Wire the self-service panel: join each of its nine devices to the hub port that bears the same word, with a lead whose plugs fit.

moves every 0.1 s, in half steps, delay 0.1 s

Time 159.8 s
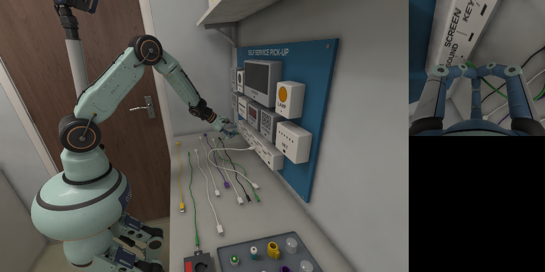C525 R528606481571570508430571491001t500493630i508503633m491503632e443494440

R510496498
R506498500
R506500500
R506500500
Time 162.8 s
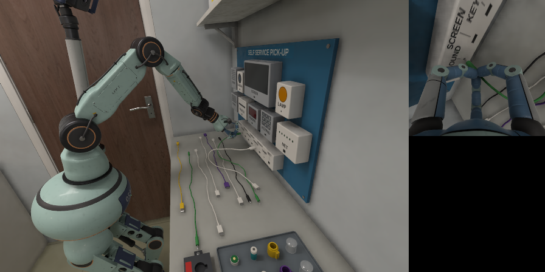C525 R530607482571570508430571491001t500493630i508504633m491504632e444495441

R508500500
hold
hold
R510500502t500506496i486493489m514493489
R512500502t500508495i483491487m516492487
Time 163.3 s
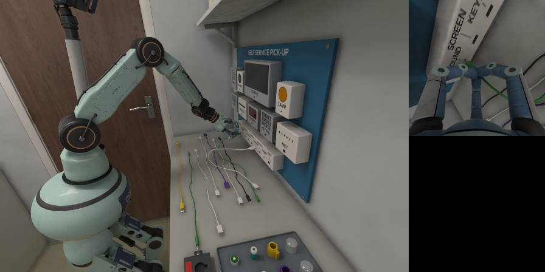C525 R531607482570570508430571491001t500493630i508504633m491504632e444496441

R512500502i483491486
R512500502
R516500502m517491486
R518500502
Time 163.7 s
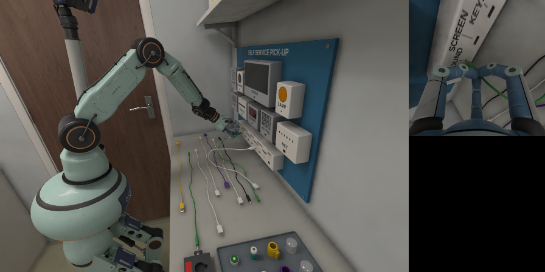C525 R531607482570571508430571491001t500494630i508505633m491505633e444496441

hold
hold
hold
R518502504
R522504504
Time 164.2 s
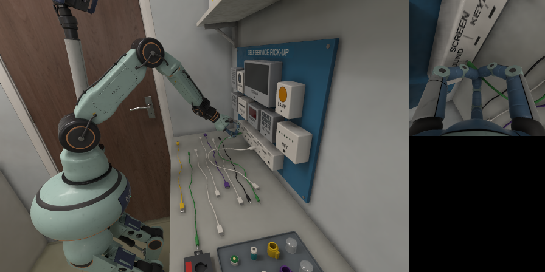C525 R532606482570571508430571491001t500495629i509505632m491505632e445496441

R524504504
R526504502
R528504504
R530504504
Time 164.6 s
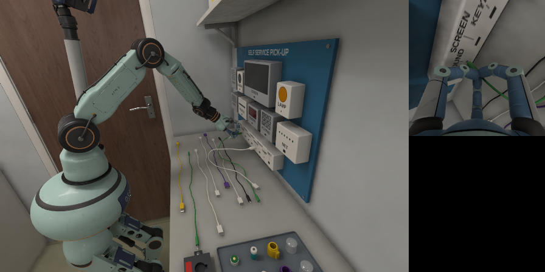C525 R532606482570571508430571491001t500496629i509507632m491506632e445497441

Rm517489487
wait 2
R528506504
R528508504
hold
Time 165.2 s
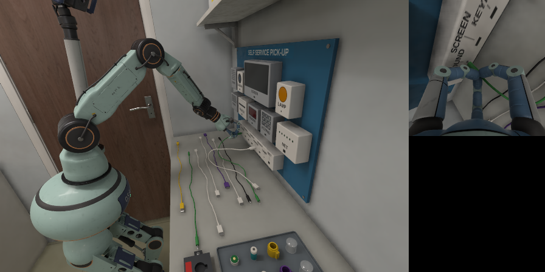C525 R532606482570571508430571491001t500497628i509507631m491507632e445497441

R528510504
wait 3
R528508506512502500500
R528508506524502502500
R528508506526500502500
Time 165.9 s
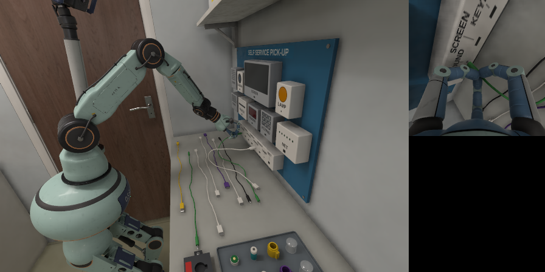C525 R532607482570570512429571496001t500497628i509507631m491507631e446496439

R528506504522500502500
R528504502502500498500
R528504502478500494500
R528508502466500494500
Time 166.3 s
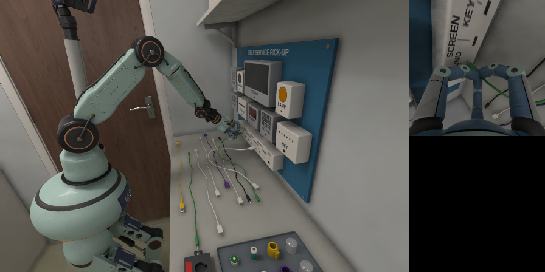C525 R532607482569570517429570500001t500497628i509507631m491507631e446496439

R528512504466502494500
R528514506472502494500
R526512506480500498500
R526510504502500500500
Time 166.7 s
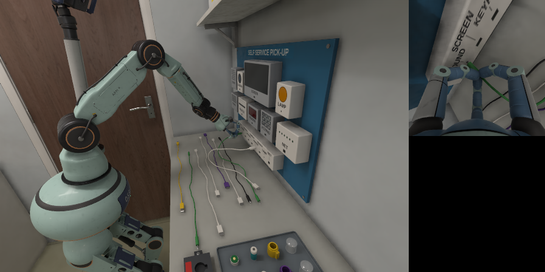C525 R532607482572569501432571485001t500496628i509507631m491506631e445499444

R526508502522500502500
R526508502518500502500
hold
R526510504502500500500
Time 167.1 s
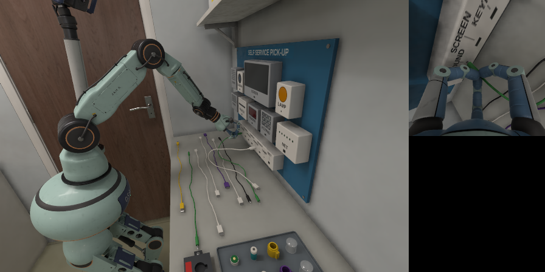C525 R532607482571570508430571491001t500496628i509507631m491507631e445497441

hold
hold
R522508502
R516506502
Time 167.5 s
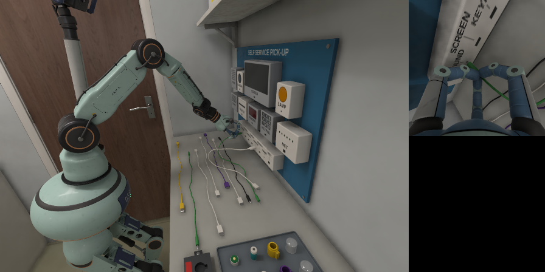C525 R532607482571570508430571491001t500496628i509507631m491506631e445497441

R512504502
R508504502
R504502500
R502502500
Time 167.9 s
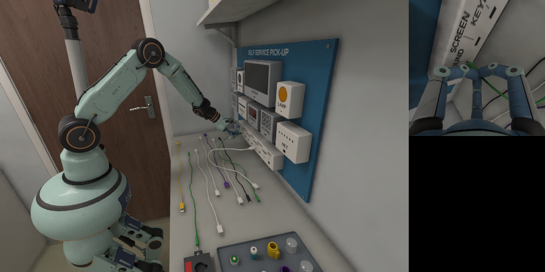C525 R532606482571570508430571491001t500495629i509505632m491505632e445496441

R500500500
R500500500
R500500500
hold
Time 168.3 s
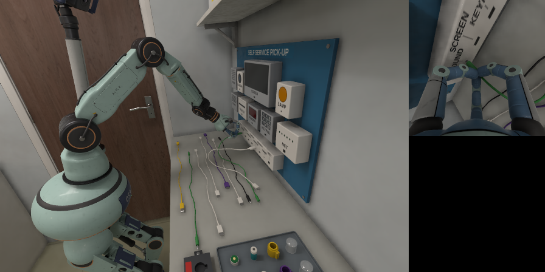C525 R531606482571570508430571491000t500494630i508504633m491504633e444496441

hold
R502500502t500508494i482491485
R506502502
R508502502
R510502502
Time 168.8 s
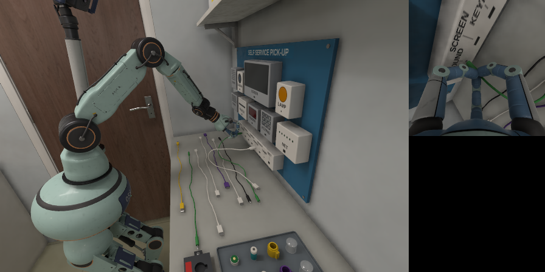C525 R531606482571570508430571491000t500494630i509504633m491504633e444496441

R512504502
R514504504
R516504504
R518504504
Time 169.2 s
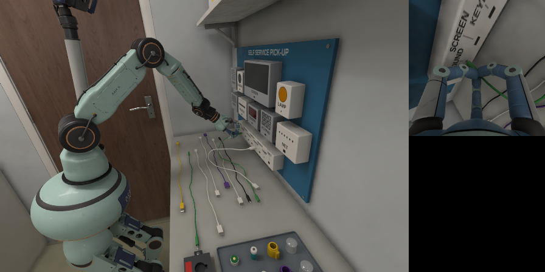C525 R532606482571570508430571491000t500495630i509505633m491504633e445496441

Rt500507495
Ri482490486
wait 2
R518504504t500509493i480488483m519489483
R520504502i479488482
R522504502m520489482
R522504502
R522504502
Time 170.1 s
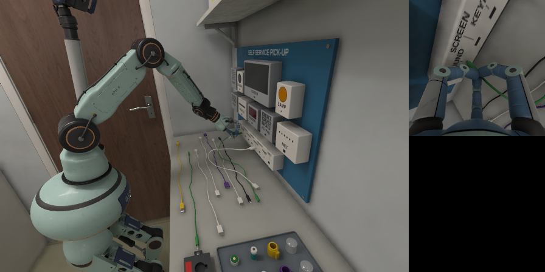C525 R532606482571570508430571491001t500496629i509505632m491505632e445496441

R524504502m520488483
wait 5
R524504500
hold
R526504500
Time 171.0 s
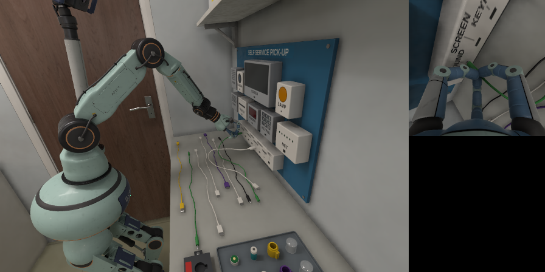C525 R532606482570570508430571491001t500496629i509506632m491506632e445496441

hold
R522504500
hold
R524504502
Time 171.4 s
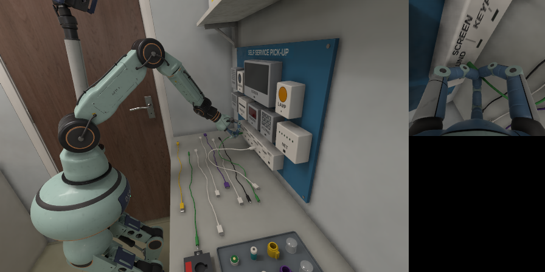C525 R533606482570570508430571491001t500496629i509505633m491505632e445497441

hold
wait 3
R520504502t500507495i481488484m518489485
R514504500t500506496i482489486m517490487
R510502500t500505496i483489487
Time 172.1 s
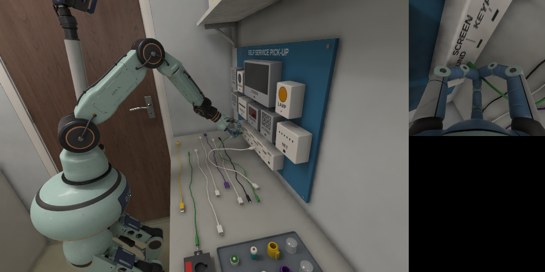C525 R533606482570570508430571491001t500496629i509506633m491506632e445497441

R506502500i483490487m516491488
R502502500t500505496i484490487m515491488
R500502500i484491488
R498502500t500505496m515492489
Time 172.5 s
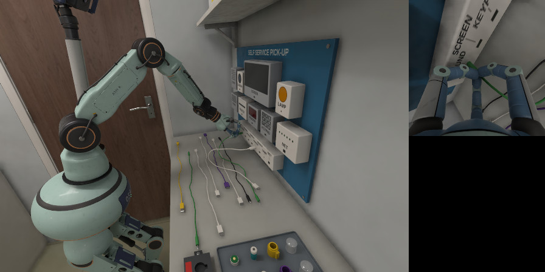C525 R533606482571570508430571491000t500495630i508504633m491504633e445496441

R498502500i485492488
R498500500
Rt500506496m514493489
Ri485493488
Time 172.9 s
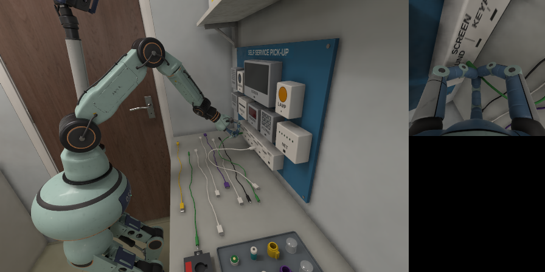C525 R533606482571570508430571491000t500494630i508503633m491503633e445496441

hold
Ri485493489
R496500500t500503498i489495492m510496492
R492500498t500497501i498500497m502501497
R484496498t500493502i504504499m497504499
R478490496t500493502i504505500m496505500
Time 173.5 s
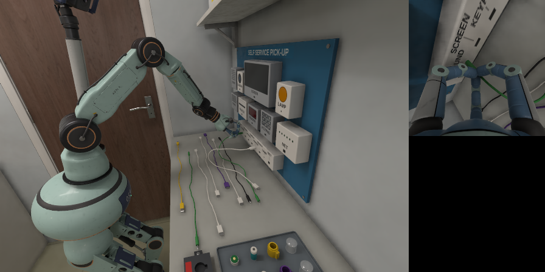C525 R531606481571570508430571491003t500490631i509504632m491504632e444495440

R474484496i505505500
R474482496i502502500
R484488498
hold
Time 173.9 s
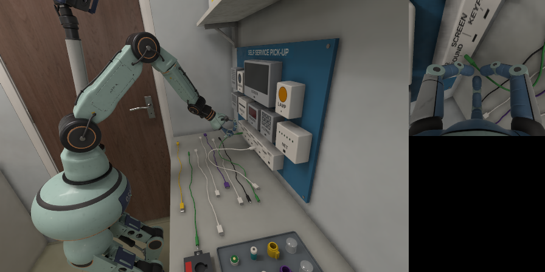C525 R526603481571570508431571491013t500486633i513508632m487507633e441492439

R500500500
hold
R500500502t500494500i505503500m495503500
R498500516500494502500t500492500i507504500m493504500
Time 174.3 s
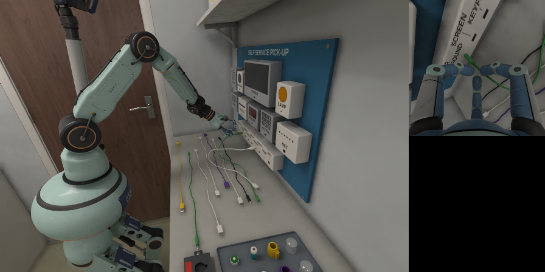C525 R526603481571570508430571491016t500484633i514508632m486508633e441491439

R498502532500484502500t500493500
R494506548500474504500
R493506558500468506500
R491504562498466506500
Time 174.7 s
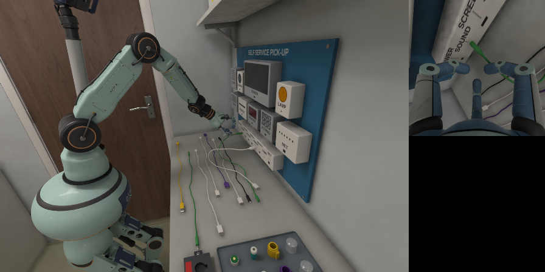C525 R524604491566572520431569479029t500477633i520512632m480511633e441492441

R487504560498464506500
R487504556498464504500
R486504552496464502500
R488504550494464502500
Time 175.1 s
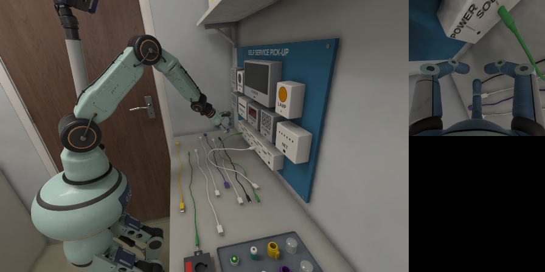C525 R521605504557575534437566459030t500477633i520512632m480512633e442494442

R486506546494466504500
R478508540500474510500
R470508536504480516500
R472508534500478512500
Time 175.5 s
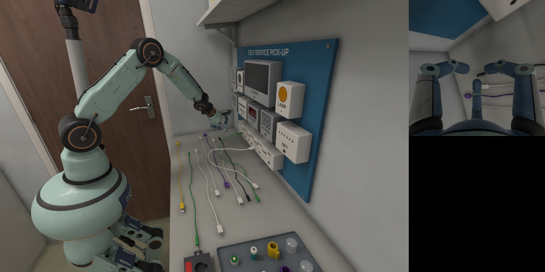C525 R515607513543579544443562446030t500477633i520512632m480512633e443496444

R482508534496472506500
R486508534494468504500
R488506532494468502500
R490508526494468500500
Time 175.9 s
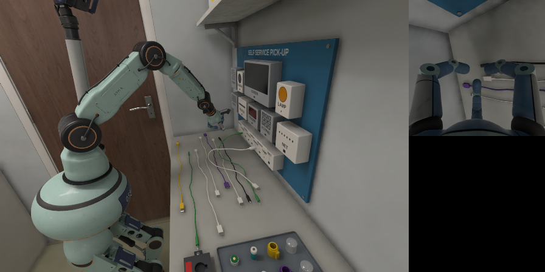C525 R511609520530582549455557431030t500477633i520512632m480512633e444499446

R490510522494468500500
R490512520494468502500
R490516518492470502500
R492518514492468502500
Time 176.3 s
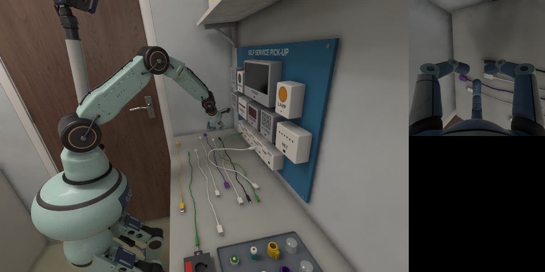C525 R508612524518585550473553419030t500477633i520512632m480512633e447504448

R492520512492468502500
R496520506490470500500
R496524504488470500500
R500530502488470502500
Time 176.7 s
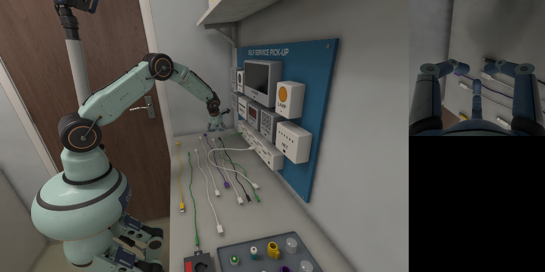C525 R507617526506589545494546411030t500477633i520512632m480512633e450511451

R504532498490470502500
R510536492488472500500
R514542488486472500500
R518540488488478500500
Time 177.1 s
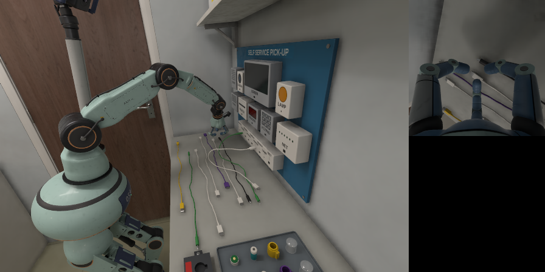C525 R508625524495593537514537408030t500477633i520512632m480512633e454523453

R518532488492484500500
R510518492
hold
hold
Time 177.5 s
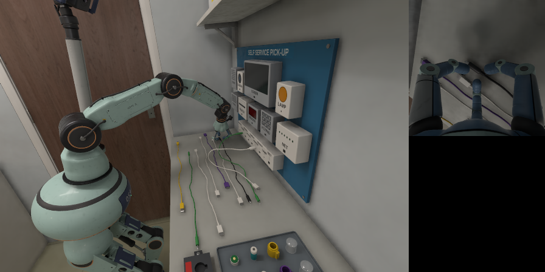C525 R510630523493594533520534408030t500477633i520512632m480512633e456529454

hold
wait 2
R500504500
R500508500500498500500
R500510500
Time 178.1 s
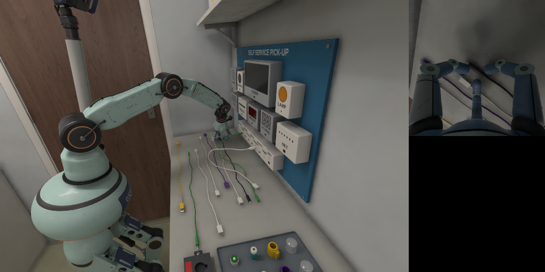C525 R510630523493594533521534408030t500477633i520512632m480512633e456530454

R500510500
R500508500
R500506500
hold
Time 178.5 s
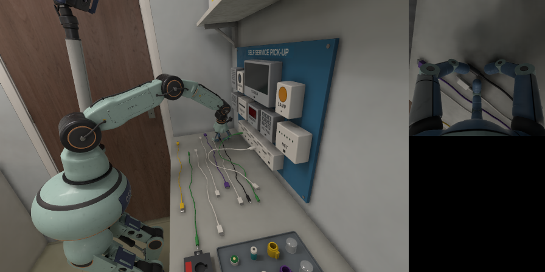C525 R510632523493594533521534408030t500477633i520512632m480511633e456531454

hold
R500504500t500506500i496497500m505497500
hold
R500506500i496498500
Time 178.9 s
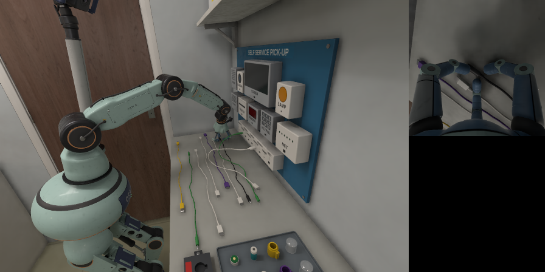C525 R510632523493594533521534408023t500480632i517510633m484510633e456531454

R500508500t500503500i496498500m505497500
R498510500t500503501i496498500m505497500
Rt500502501i496498500m505497500
R498510498t500502502i496497500m500500499
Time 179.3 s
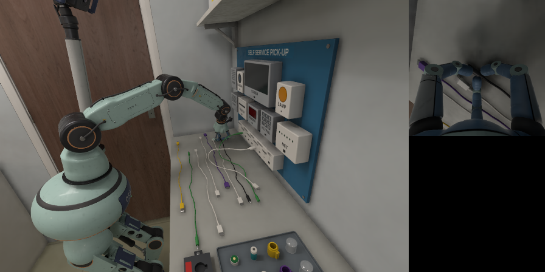C525 R510632523493594533521534408014t500484631i513507633m488507634e456531454

Rt500502502i496497500
Rt500502502i496497500
R500512500t500502502i500500499
R500512500i500500499
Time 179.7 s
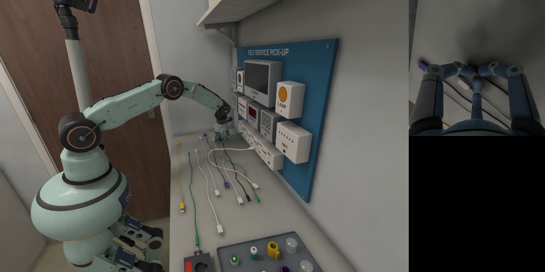C525 R510632523493594533521534408011t500485631i511506634m487507632e456531454

Rt500503501
Rt500499501i497498498m502499499
Rt500500501i495497497m504498498
hold
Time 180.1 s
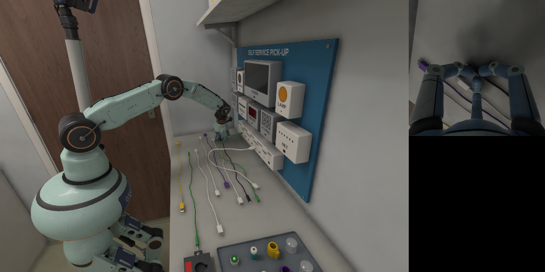C525 R511632523493594533521534408011t500485630i511505633m487507632e456531454

hold
R498508500t500502500i494498496m504498497
R498506500i493497495m506497496
R498502500t500503499
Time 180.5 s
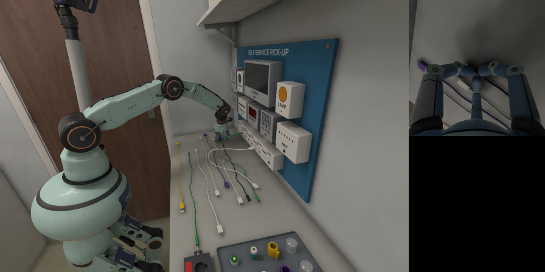C525 R511632523493594533521534408011t500486630i511505633m487507632e456531454

R498496500t500502500
R498490500506498502500
R500486498514500504500i494498496
R502482496524500506500
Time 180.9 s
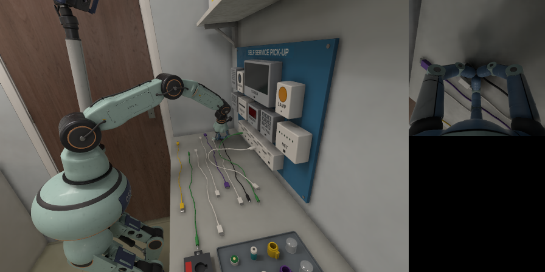C525 R510630523491592538521539410006t500488630i508503631m489505631e456529453

R502480496530500506500t500501500i494498497m506498497
R500484496530500506500
R502486498528500506500
R502490500520500504500t500501500i494499497m506498497
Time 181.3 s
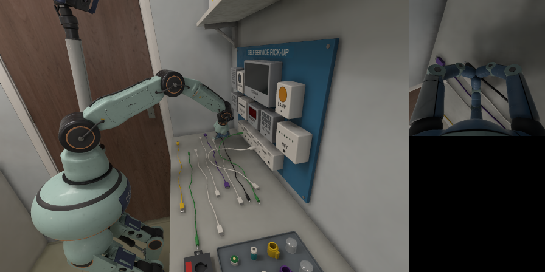C525 R510627523488583554519556419005t500489630i508502631m489505631e458526448

hold
R500500500t500501500i493499497m506498497
hold
Rt500502500
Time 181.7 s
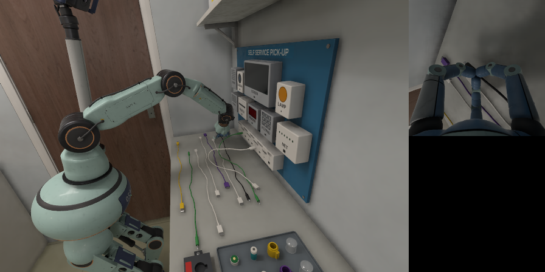C525 R510626523487579559518561423004t500489630i508502632m489504632e459526446

R498498500500504502500m507498496
R496492502500510502500
R496486504500518500500i493498496
R496482504500526500500
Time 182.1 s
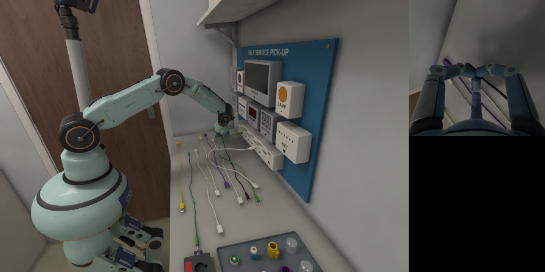C525 R510624523491579560512561422004t500490630i508502632m489505632e458522446

R498482502500530500500
R500482502498532500500
R502482500498532500500
R504484500500534500500
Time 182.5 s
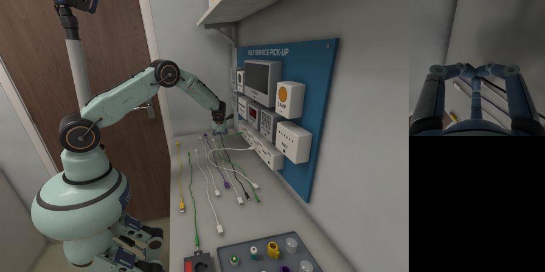C525 R510620524505580560493561421003t500490631i508502632m490505632e454514446

R506488496500534500500t500502499i492498495m507497496
R508488494500532498500
R508488494500530498500
R510488492500532500500m507498496
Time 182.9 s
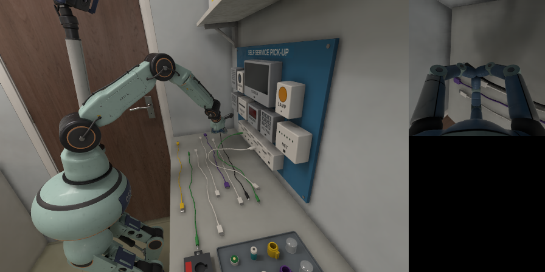C525 R512617522520579558474561425003t500490630i507502632m490504632e450508446

R512490490500534500500
R510490490500532498500
R510492488498532498500
R510492486498532498500
